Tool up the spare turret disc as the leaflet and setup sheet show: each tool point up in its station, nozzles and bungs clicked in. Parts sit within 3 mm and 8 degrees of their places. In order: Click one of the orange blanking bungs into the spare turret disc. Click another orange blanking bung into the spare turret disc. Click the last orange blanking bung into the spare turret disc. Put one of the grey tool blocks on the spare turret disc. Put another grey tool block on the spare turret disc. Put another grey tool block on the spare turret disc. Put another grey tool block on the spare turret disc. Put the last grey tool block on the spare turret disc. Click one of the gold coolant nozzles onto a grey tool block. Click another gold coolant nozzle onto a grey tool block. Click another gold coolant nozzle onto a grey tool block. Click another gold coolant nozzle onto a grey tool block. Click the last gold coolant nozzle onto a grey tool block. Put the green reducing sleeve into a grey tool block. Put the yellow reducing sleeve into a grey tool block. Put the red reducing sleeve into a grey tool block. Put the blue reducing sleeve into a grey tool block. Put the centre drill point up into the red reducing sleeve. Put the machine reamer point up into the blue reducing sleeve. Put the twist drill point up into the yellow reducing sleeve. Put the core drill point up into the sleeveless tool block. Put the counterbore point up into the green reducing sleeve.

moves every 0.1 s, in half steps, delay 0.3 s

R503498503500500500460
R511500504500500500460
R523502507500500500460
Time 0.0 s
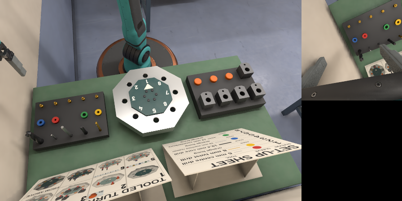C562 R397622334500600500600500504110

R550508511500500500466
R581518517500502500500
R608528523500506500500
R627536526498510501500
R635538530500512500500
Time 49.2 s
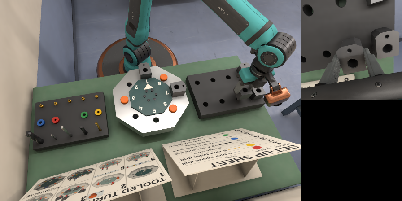C562 R599667354500600500598500522046

R378448467500428500500
R370466466500416500500
R366482464500408500500
R363490464500406500500
R362492462500406500500
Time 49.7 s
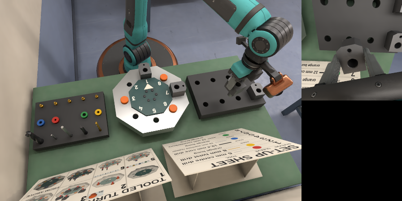C562 R579653348500600500581500559046

R361494465498408501500
R363492467498408501500
R363492467498408501500
R361488465500406500500
R363484464501406502500
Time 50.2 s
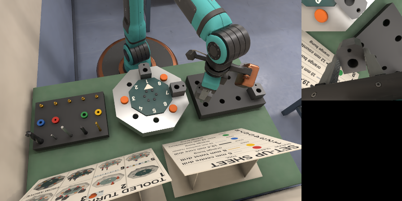C562 R548653339500600500519500598046

R364486466501408502500
R367488466500408503500
R366492464498410501500
R369496465498418501500
R382510469500438503500
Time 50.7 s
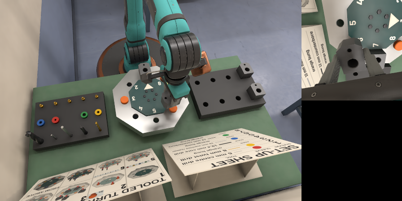C562 R517652331500600500448500585046

R403524478500462503500
R436528487501482502500
R465522495500494500500
R487512500
hold
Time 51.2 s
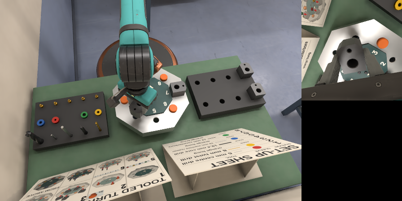C562 R493656324500600500416500554046

hold
hold
R500496500
R500500500
R500502500
R500502503
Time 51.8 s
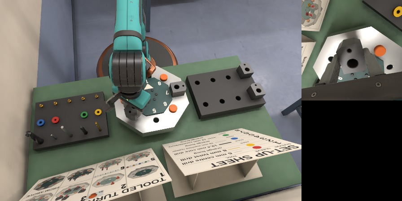C562 R491658324500600500416500554046

R500502503
R500504503
R498510501
R498516501
R498522501
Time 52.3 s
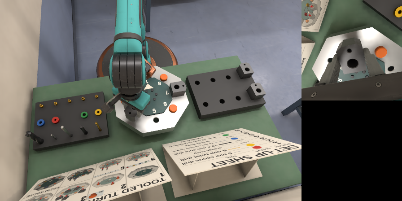C562 R491660324500600500416500554046

R498524501
R500524500
R500522500
R500518500
R500512500
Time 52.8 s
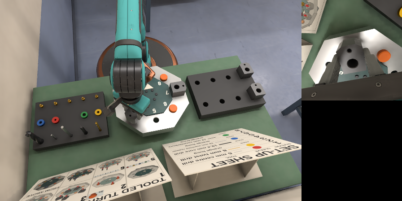C562 R491667324500600500416500554046

hold
R498496501
hold
hold
R498500501498500501515
R498500501500500500514
